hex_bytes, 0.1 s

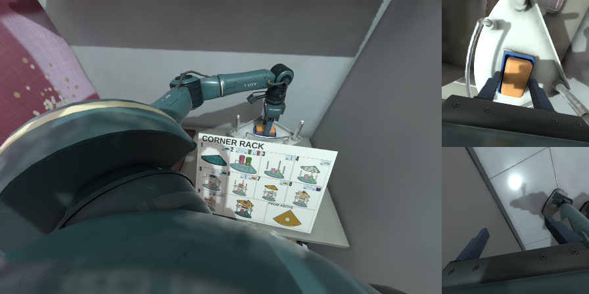R 236 942 -374, 3 100 -1, -94 3 34, 110. L 191 395 498, 0 100 0, 14 0 99, 56. Base. Head 52 46. Camera 1385, 0 72 70, 100 0 0

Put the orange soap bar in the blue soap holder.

800800800800800800000800800800800800800758800800800800800
